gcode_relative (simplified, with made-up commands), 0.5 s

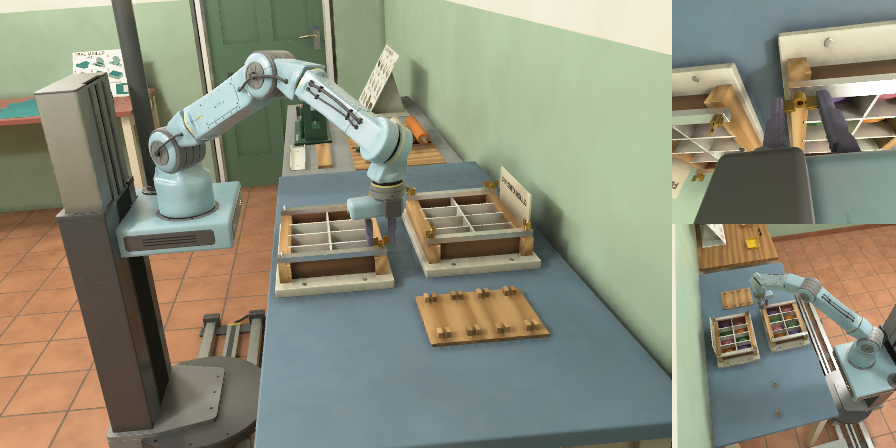R 543 -452 93, 0 1 -100, -99 -12 0, 33. Base. Camera 404 -1569 603, 3 92 -39, 100 -6 -7

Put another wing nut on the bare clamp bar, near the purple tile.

G91 G1 X1.1 Y0.2 Z1.5 A0.0 B0.0 C0.0 S45.6
